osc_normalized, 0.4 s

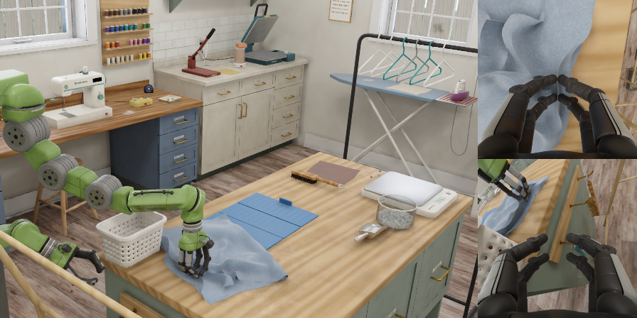R 444 180 936, 66 53 -53, 28 -83 -48, 28, tips 19 -22 146, 18 22 147, -18 22 147, -18 -22 147. L 653 413 930, 11 -1 -99, -10 -99 0, 0, tips 18 7 146, 18 -8 145, -18 -6 148, -18 8 147. Camera 1706 -711 1924, -58 73 -36, 77 64 5

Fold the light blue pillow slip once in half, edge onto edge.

[0.000, 0.000, 0.000, 0.000, 0.000, 0.000, 0.55, 0.000, 0.000, 0.000, 0.000, 0.000, 0.000, 0.000, 0.000, 0.000, 0.000, 0.000, 0.000, -0.030, 0.007, 0.005, 0.000, 0.000, 0.000, 1.00, 0.000, 0.000, 0.000, 0.000, 0.000, 0.000, 0.000, 0.000, 0.000, 0.000, 0.000, 0.000]
